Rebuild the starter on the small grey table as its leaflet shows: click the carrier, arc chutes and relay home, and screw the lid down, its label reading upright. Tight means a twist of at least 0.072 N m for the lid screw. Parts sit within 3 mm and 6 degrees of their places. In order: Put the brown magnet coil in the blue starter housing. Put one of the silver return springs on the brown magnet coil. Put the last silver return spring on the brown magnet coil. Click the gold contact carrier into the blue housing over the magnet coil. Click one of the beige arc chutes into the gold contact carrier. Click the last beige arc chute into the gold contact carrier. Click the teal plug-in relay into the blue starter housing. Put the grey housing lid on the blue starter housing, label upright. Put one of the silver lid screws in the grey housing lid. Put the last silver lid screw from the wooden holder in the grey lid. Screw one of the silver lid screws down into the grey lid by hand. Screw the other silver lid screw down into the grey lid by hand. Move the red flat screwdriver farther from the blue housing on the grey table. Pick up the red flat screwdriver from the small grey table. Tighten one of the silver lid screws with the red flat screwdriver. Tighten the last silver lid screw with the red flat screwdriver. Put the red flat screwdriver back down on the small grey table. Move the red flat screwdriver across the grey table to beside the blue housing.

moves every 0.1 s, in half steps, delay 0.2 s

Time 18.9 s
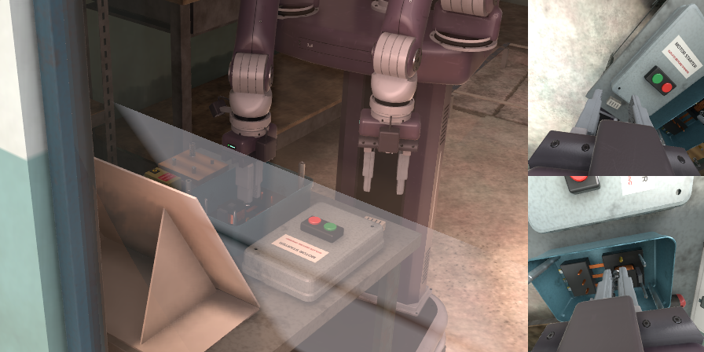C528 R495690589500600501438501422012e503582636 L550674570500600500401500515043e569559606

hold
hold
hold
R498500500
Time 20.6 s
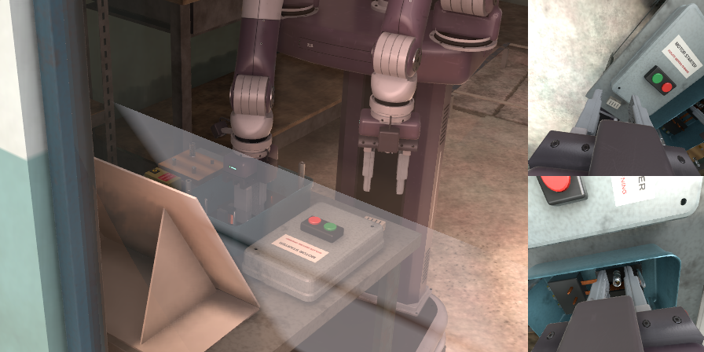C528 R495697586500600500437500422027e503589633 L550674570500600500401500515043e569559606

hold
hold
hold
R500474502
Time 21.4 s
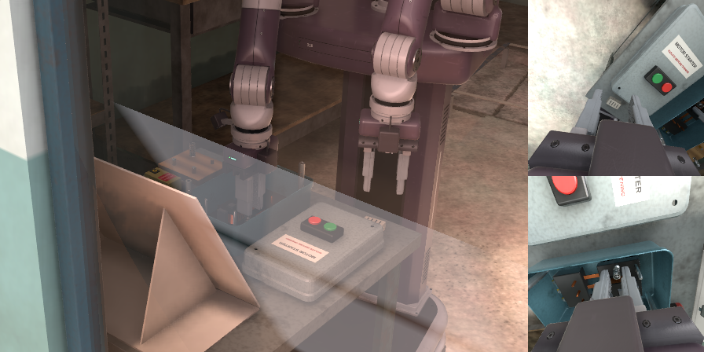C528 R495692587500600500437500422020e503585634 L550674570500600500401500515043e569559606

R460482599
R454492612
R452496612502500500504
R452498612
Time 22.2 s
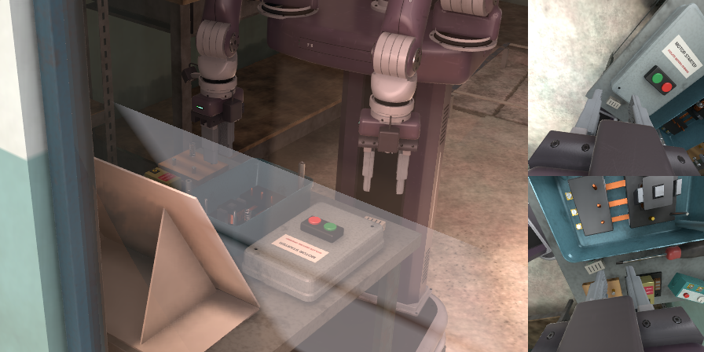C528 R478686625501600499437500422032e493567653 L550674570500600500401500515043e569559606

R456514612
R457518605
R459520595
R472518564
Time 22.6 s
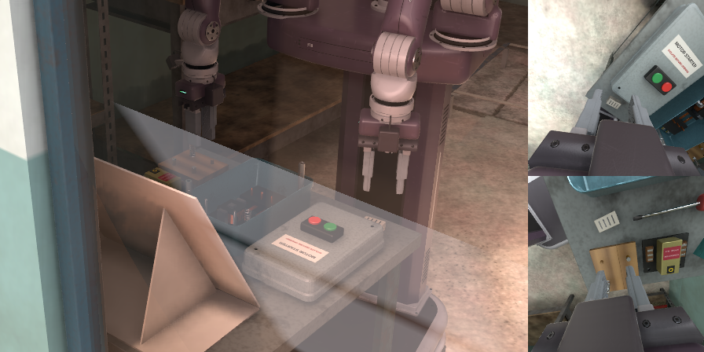C528 R469688648501600500437500422032e484565664 L550674570500600500401500515043e569559606

R486514536
R496508515
hold
hold
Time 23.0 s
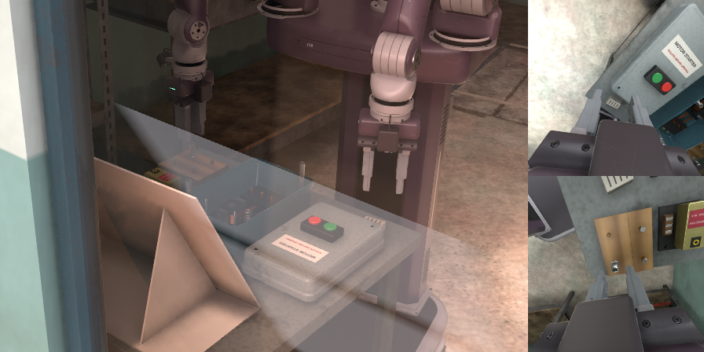C528 R464692660501600500437500422032e477567671 L550673571500600500401500515043e569559606

hold
R500512502
R497526504
R498532502
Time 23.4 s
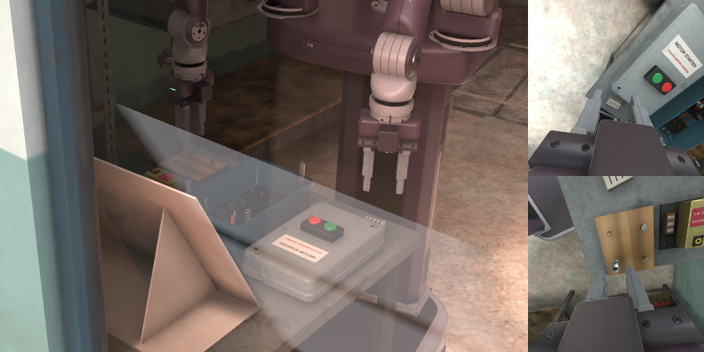C528 R464692660500600500437500422032e477567671 L550673571500600500401500515043e569559606

R500526502
R502516500
R502506502
hold
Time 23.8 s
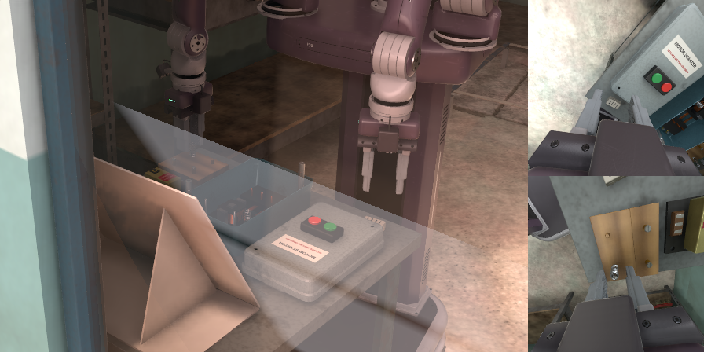C528 R464699660501600501437501422032e474573669 L550674570500600500401500515043e569559606

hold
hold
R500498500500500500468
hold
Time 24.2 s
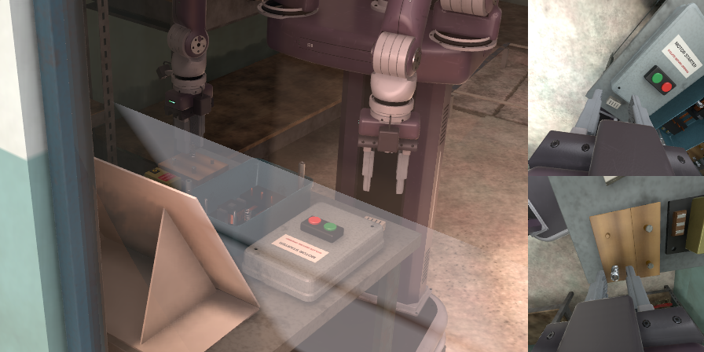C528 R464699660500600500437501422032e474574669 L550673571500600500401500515043e569559606

hold
hold
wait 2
R502482500
R502462498
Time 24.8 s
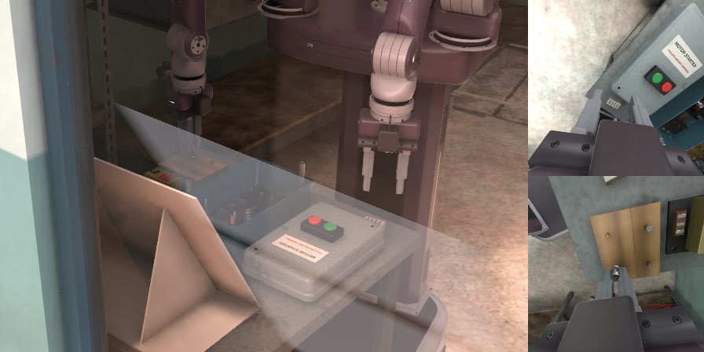C528 R464699660501600501437501422012e474574668 L550673571500600500401500515043e569559606

R506452489
R512452474
R520456440500498500500
R525462407
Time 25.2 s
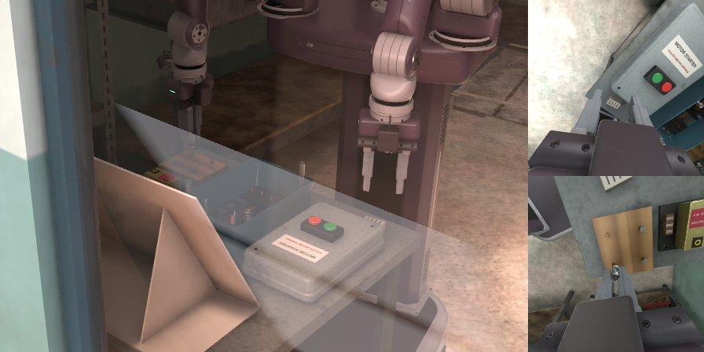C528 R464692658500600500437500422012e477568670 L550673571500600500401500515043e569559606

R532470386
R538478376
R539484370
R537488368
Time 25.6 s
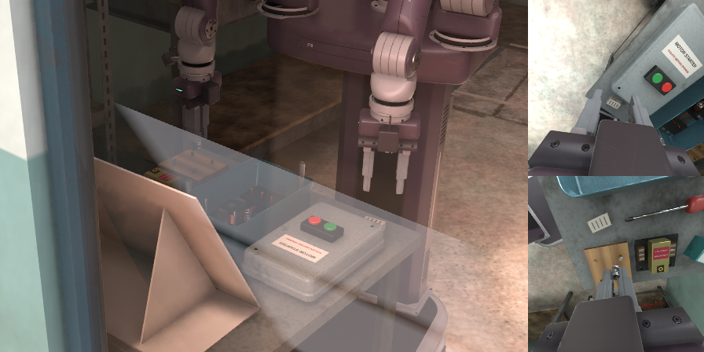C528 R469685639499600501438500422012e485564663 L550674570500600500401500515043e569559606

R535496370
R534508376
R528530399
R520546424
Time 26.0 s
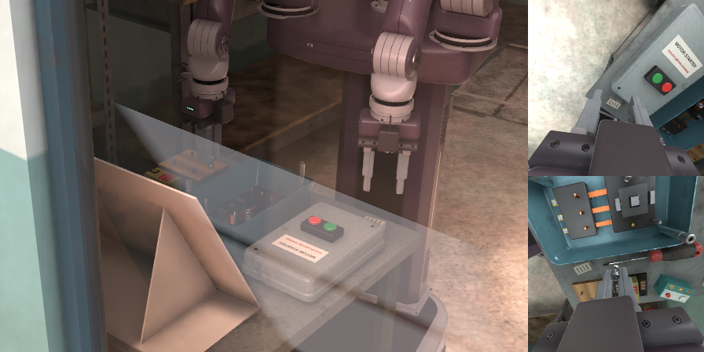C528 R476683612500600501438501422012e491568650 L550674570500600500401500515043e569559606

R511540459
R504526485
R500512498
hold
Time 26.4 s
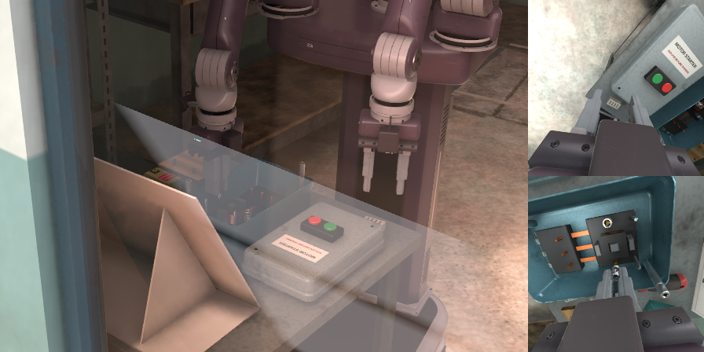C528 R480692598500600501438501422012e493580640 L550674570500600500401500515043e569559606

hold
hold
R502504502
R502508502
R502512502
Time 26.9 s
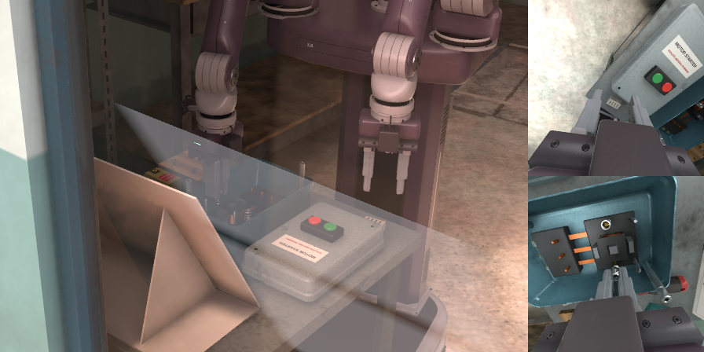C528 R480692598500600500438500422012e493580640 L550674570500600500401500515043e569559606

R502514502
R502518502
R500518502
R500510502
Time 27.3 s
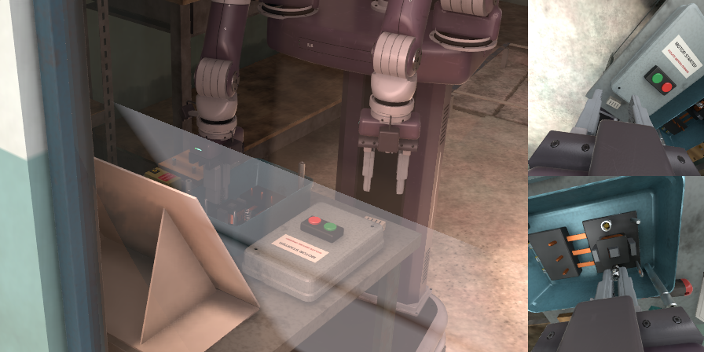C528 R480695598500600500438500422012e493582639 L550674570500600500401500515043e569559606

R500502502
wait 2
R502500502500502500514
R502500502500502500508
R502500502500500500500
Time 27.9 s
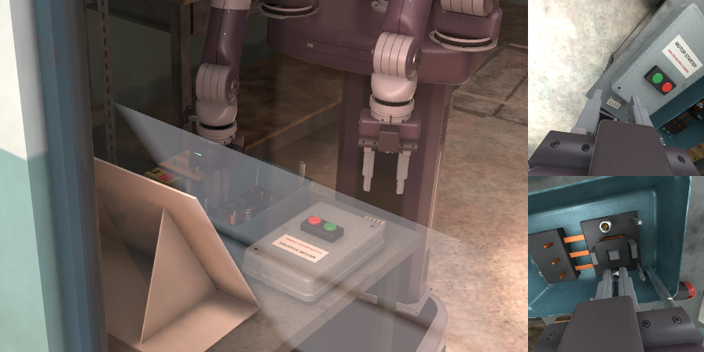C528 R480697598500600500438500422012e493584638 L550674570500600500401500515043e569559606

hold
hold
hold
hold
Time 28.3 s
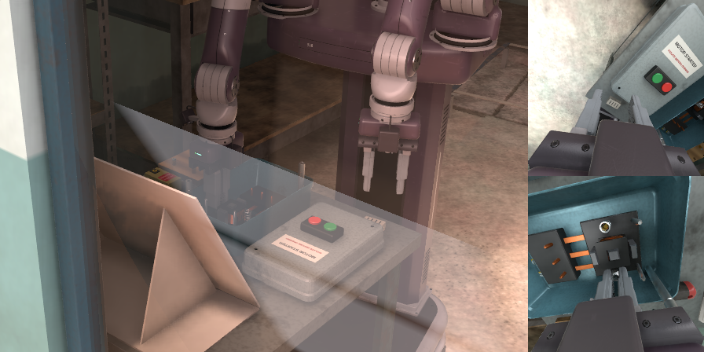C528 R480697598500600500437500422018e493584638 L550674570500600500401500515043e569559606

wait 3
R500478502
R497458504500500500508
R485446516
R469450531500500500513
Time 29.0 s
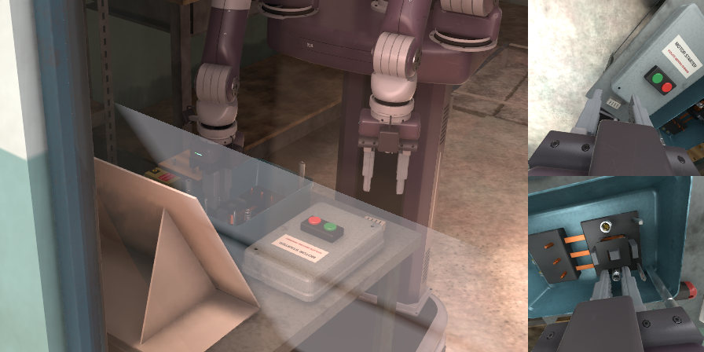C528 R480696599500600500437500422020e493583639 L550674570500600500401500515043e569559606

R447468554
R430490574500500500513
R420504583
R420512584
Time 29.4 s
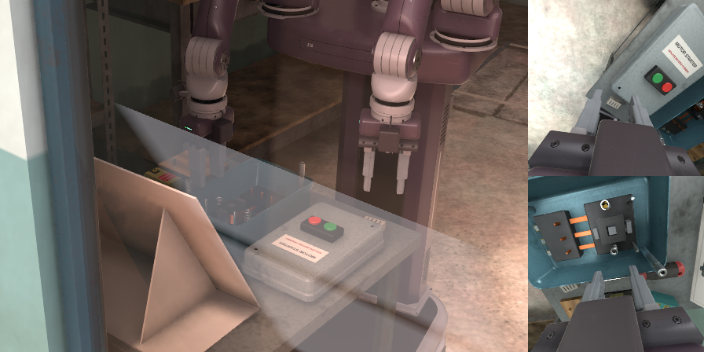C528 R474687605500600500437500422041e490575645 L550674570500600500401500515043e569559606

R427522576e454514537 Le500502498
R441528566
R461526542
R482520523
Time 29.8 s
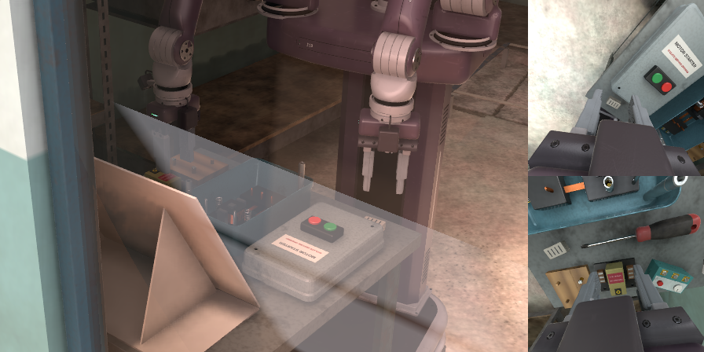C528 R458689621501600499437500422054e479574653 L550673570500600500401500515043e569559606

R495512507
R499504504
hold
hold
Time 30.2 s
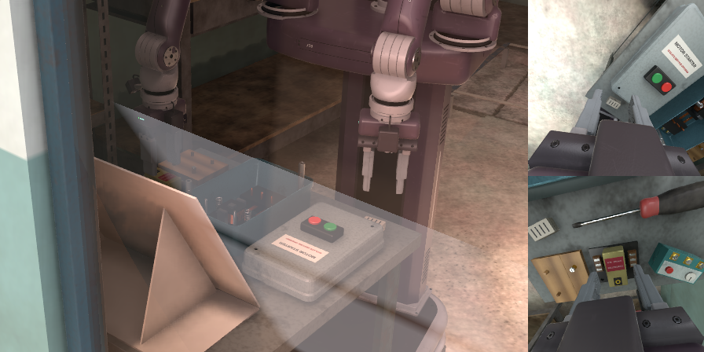C528 R452694627500600500437500422054e475577655 L550674570500600500401500515043e569559606

R500512502500504500500
R498526502500506500500
R498532500
R500528500
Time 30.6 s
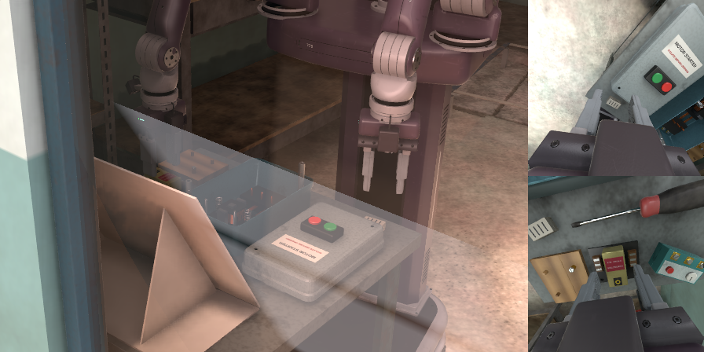C528 R452695627500600500437500423054e475578655 L550673571500600500401500515043e569559606

R502518500
R502508502
hold
hold
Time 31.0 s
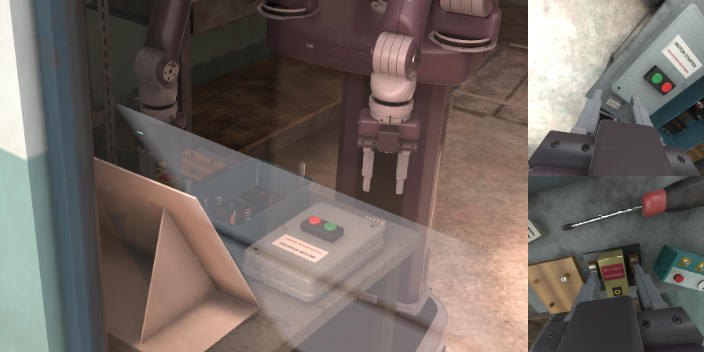C528 R452701627500600500435500424054e473583653 L550674570500600500401500515043e569559606

R502498500500500500460
R502498500500500500460
R502498500500500500460
R500498502500500500490
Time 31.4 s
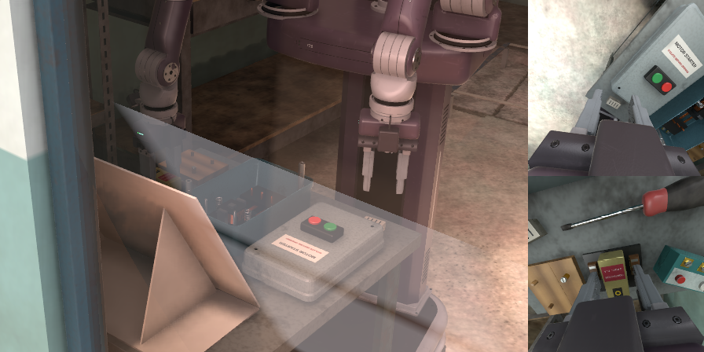C528 R452701627500600500435500424052e473583653 L550673570500600500401500515043e569559606

R500498502500500500490
R502498502500500500490
R502498500
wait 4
R502476500500496500500
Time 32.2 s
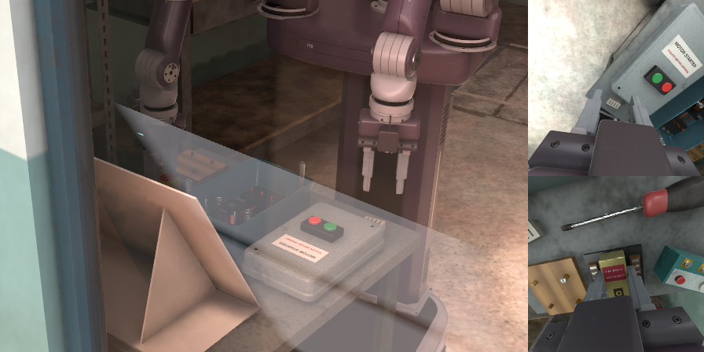C528 R452701627500600500435500424035e473583653 L550674570500600500401500515043e569559606

R505450497500486500500
R519428481500460502500
R538416465500434500500
R553418450500420500500
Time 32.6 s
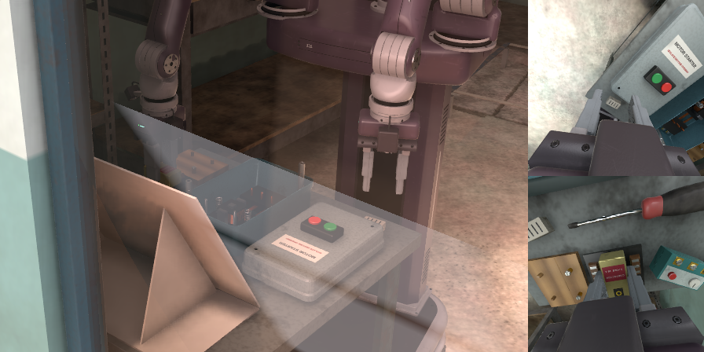C528 R452695626500600500441500419035e475580654 L550674570500600500401500515043e569559606

R560430441500418498500
R567442434500418498500
R570446430500416500500
R572454426500416500500
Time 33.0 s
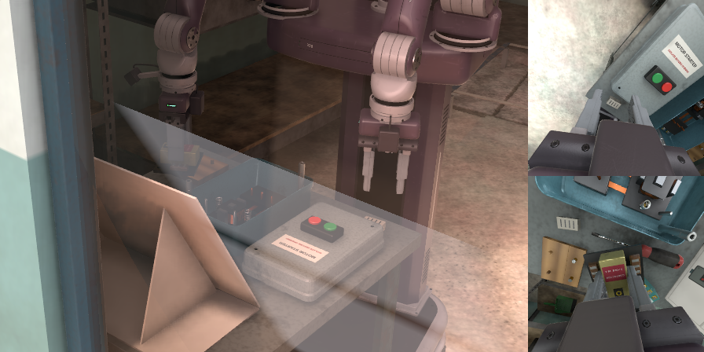C528 R463680615500600500493500400035e484569653 L550674570500600500401500515043e569559606

R571462424498418498500
R572474426498420498500
R568488430498424500500
R550516451500444500500
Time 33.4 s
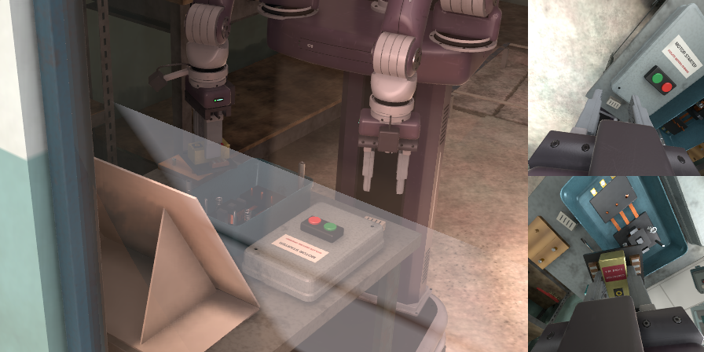C528 R477672600500600500550501413035e493567648 L550674570500600500401500515043e569559606

R530540476498464498500
R513552494498482498500
R504548501
R499534504
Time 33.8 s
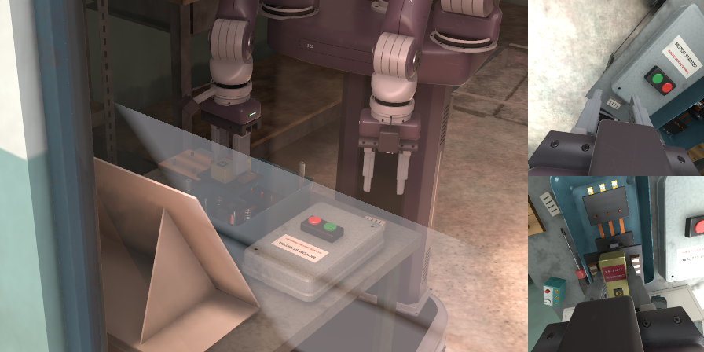C528 R486677591500600500577500436035e499572642 L550674570500600500401500515043e569559606

R500518502
R502506502
R502500502
hold
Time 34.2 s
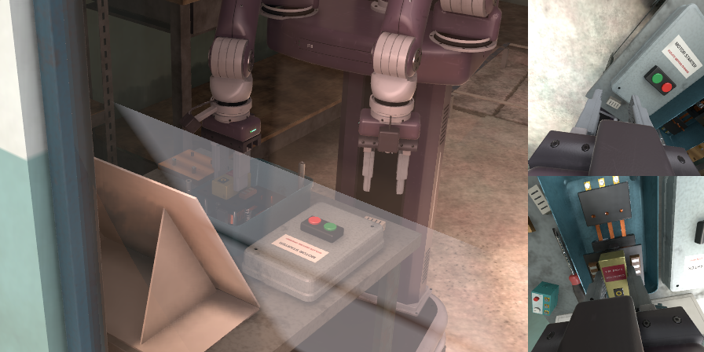C528 R486683591500600500578500437035e498577639 L550674570500600500401500515043e569559606

hold
R500502502
R502506502
R502512502
R502516500
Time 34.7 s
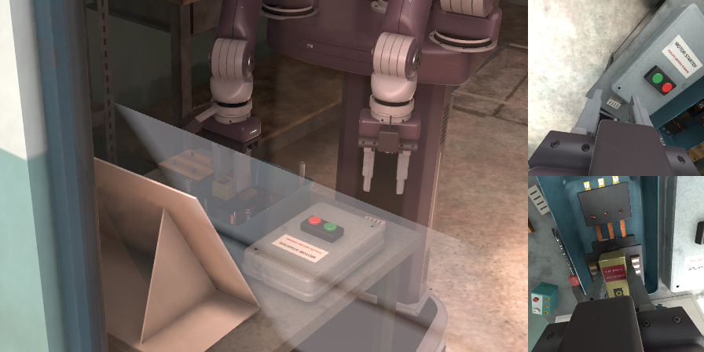C528 R486684591500600500578500437035e498577639 L550674570500600500401500515043e569559606

R500518502
R500518502
R500514502500500500500
R502510502
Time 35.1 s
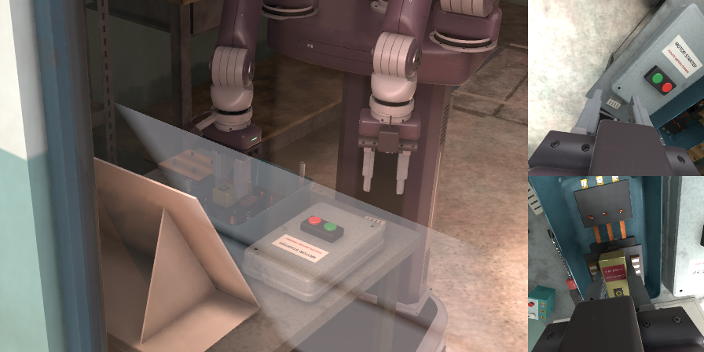C528 R487688591500600500578500437035e498581638 L550674570500600500401500515043e569559606

R502510502
hold
hold
R500502502
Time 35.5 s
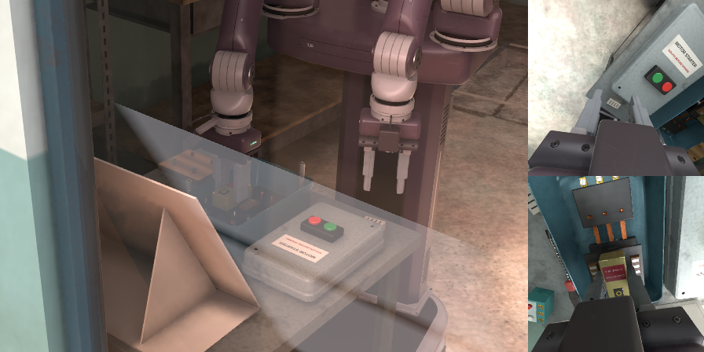C528 R487689591500600500578500437035e498581637 L550673571500600500401500515043e569559606

R500498502500500498515
R500496502500500498510
hold
hold
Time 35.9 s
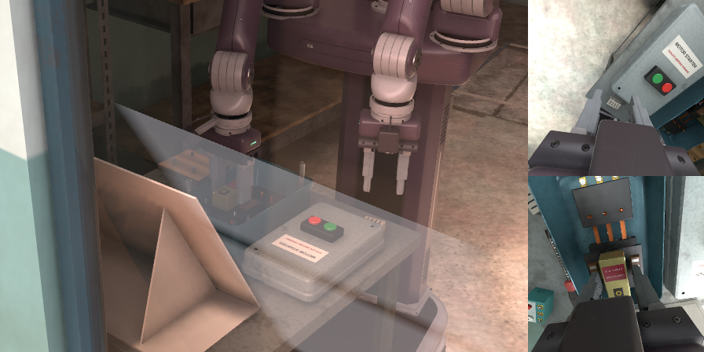C528 R486689591501600500578500437049e498581637 L550674570500600500401500515043e569559606

R501498504
hold
hold
hold
R500476502
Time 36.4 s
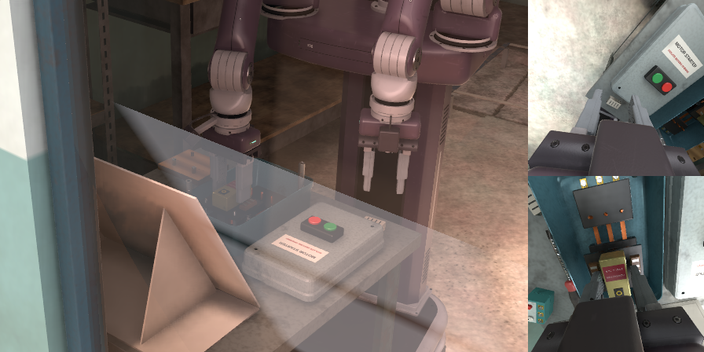C528 R487689591501600500578500437045e498581638 L550674570500600500401500515043e569559606

R499456506500502502504
R498446524500520502500
R499454546500542500500
R499472569500562500500
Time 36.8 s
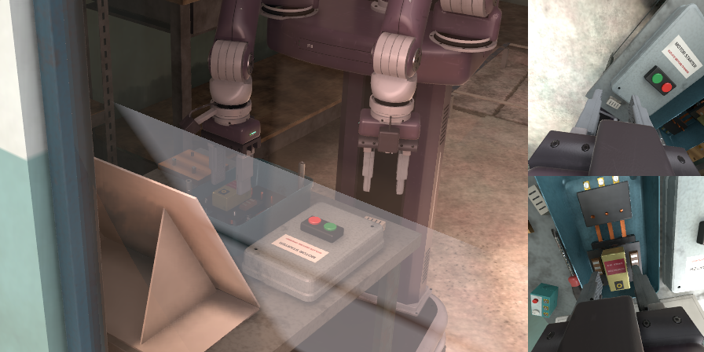C528 R486682593500600500574500433049e498575641 L550674570500600500401500515043e569559606

R498490589502574500503
R499504597502580498500
R500510599500582498500
R501518597502582500500
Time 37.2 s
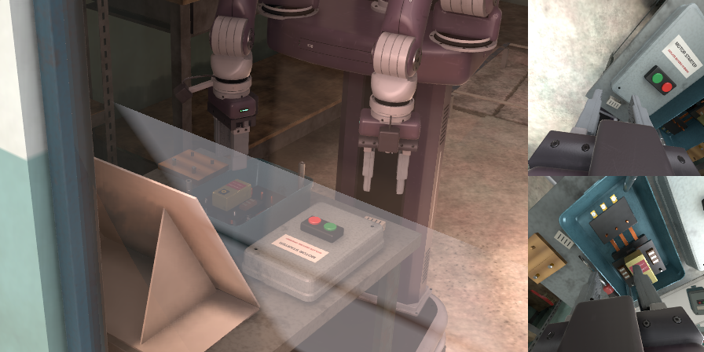C528 R486678607500600500541500409052e498568647 L550674570500600500401500515043e569559606

R501524593502580500500
R503534585502576500500
R501540571502568500505
R501534545502548500500
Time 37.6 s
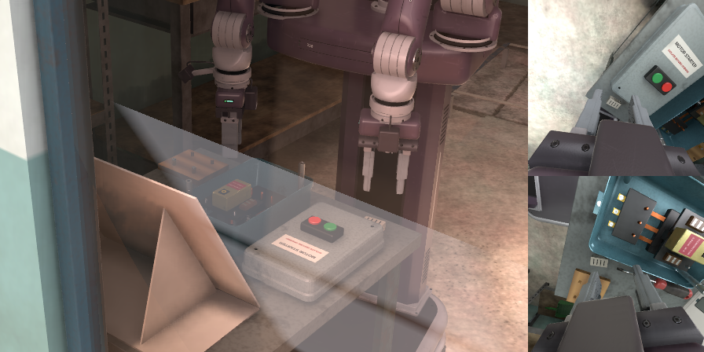C528 R486683626500600499484499401052e497563655 L550674570500600500401500515043e569559606

R501522520502526500500
R501510506500510500497
hold
hold
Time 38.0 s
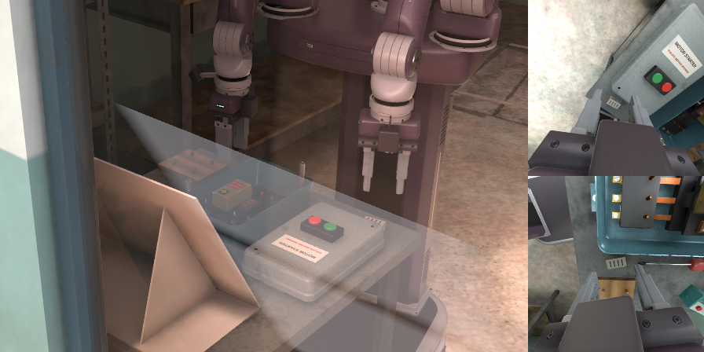C528 R486689633500600500455500411054e495567656 L550674570500600500401500515043e569559606

hold
hold
R502518500
R502538502500498502500
R502548502
